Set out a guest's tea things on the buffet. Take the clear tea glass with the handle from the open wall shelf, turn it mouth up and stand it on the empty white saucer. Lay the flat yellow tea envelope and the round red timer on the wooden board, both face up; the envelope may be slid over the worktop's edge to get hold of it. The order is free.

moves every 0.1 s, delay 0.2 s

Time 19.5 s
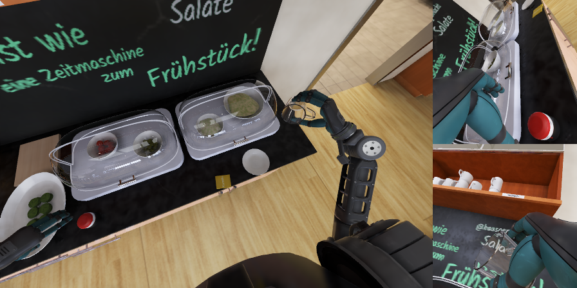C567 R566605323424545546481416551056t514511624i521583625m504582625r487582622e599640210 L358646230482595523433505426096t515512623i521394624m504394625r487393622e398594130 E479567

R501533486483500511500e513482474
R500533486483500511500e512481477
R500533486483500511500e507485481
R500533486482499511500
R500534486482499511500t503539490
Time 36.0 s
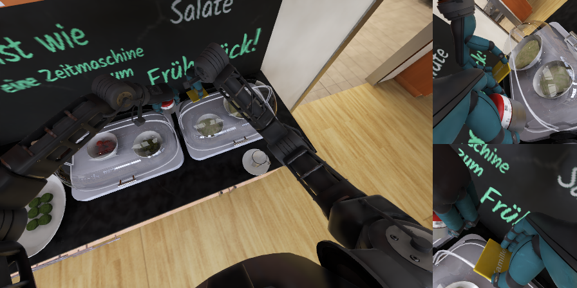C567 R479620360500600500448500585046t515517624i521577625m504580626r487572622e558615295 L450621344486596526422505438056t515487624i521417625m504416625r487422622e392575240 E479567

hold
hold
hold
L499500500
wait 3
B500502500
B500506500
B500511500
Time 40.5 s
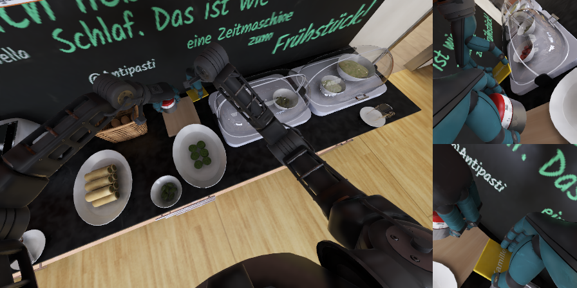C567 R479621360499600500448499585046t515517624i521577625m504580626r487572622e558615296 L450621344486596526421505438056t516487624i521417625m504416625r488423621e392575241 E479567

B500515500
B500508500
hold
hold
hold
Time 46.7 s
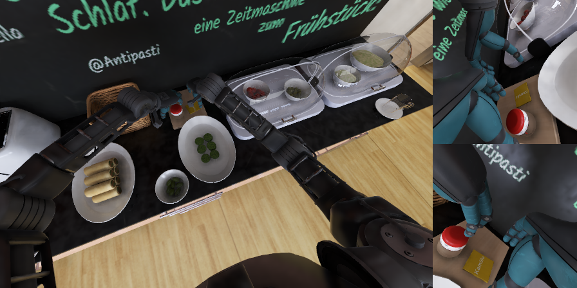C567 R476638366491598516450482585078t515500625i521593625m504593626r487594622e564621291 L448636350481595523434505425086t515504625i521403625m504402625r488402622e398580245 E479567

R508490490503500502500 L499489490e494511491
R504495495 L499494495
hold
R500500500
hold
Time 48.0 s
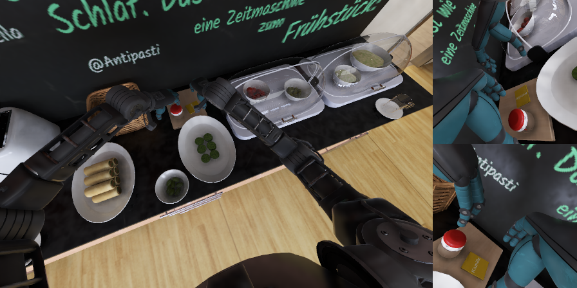C567 R480632361487597522451475583078t515500625i521593625m504593626r487594622e572625288 L447629344481596523434505425086t515504625i521403625m504402625r488402622e393582240 E479567

hold
hold
hold
hold
hold
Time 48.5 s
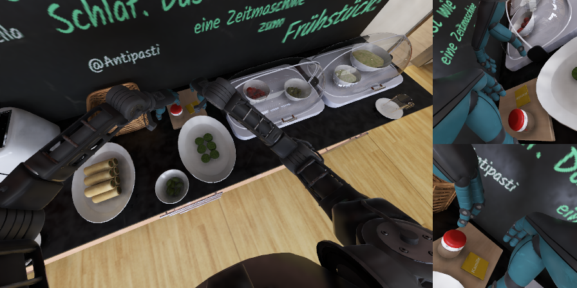C567 R480632361487597522451475583078t515500625i521593625m504593626r487594622e572625288 L447629345481596523434505425086t515504625i521403625m504402625r488402622e393582240 E479567

hold
hold
hold
hold
hold
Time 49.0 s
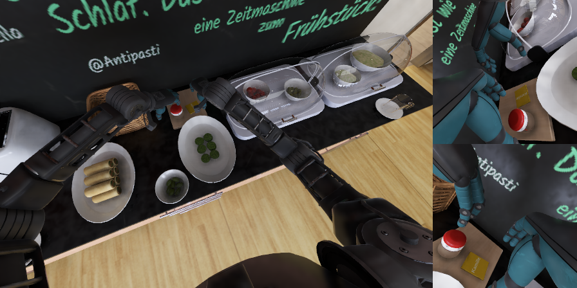C567 R480632361487597522451475583078t515500625i521593625m504593626r487594622e572625288 L447629345481596523434505425086t515504625i521403625m504402625r488402622e393582240 E479567

done
